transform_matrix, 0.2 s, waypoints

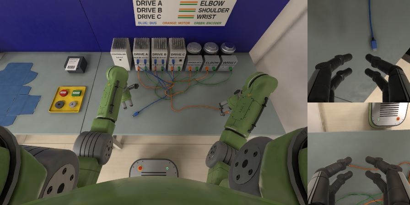R 394 -395 995, 2 0 -100, 1 100 0, 28, tips 18 -22 147, 18 22 147, -18 22 147, -18 -22 147. L 475 165 939, -1 2 -100, -90 -43 0, 28, tips 19 22 146, 18 -22 146, -18 -23 147, -18 22 146. Base. Head 0 62. Camera 98 -1 1652, 47 0 -88, 0 -100 0
right matrix: -1.000 0.005 0.018 0.394 0.005 1.000 0.000 -0.395 -0.018 0.000 -1.000 0.995; gripper: 0.028; thumb: 0.018 -0.022 0.147; index: 0.018 0.022 0.147; middle: -0.018 0.022 0.147; ring: -0.018 -0.022 0.147
left matrix: 0.434 -0.901 -0.008 0.475 -0.900 -0.434 0.024 0.165 -0.025 -0.003 -1.000 0.939; gripper: 0.028; thumb: 0.019 0.022 0.146; index: 0.018 -0.022 0.146; middle: -0.018 -0.023 0.147; ring: -0.018 0.022 0.146
base: 0.000 0.000 0.000
head: 0.002 1.080

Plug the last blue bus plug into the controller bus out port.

right matrix: -1.000 0.005 0.019 0.394 0.005 1.000 -0.001 -0.394 -0.019 -0.001 -1.000 0.995; index: 0.018 0.022 0.146; middle: -0.018 0.023 0.147; ring: -0.018 -0.022 0.146
left matrix: 0.584 -0.812 -0.012 0.442 -0.811 -0.584 0.014 0.133 -0.018 0.002 -1.000 0.934; index: 0.018 -0.022 0.147; ring: -0.018 0.023 0.146
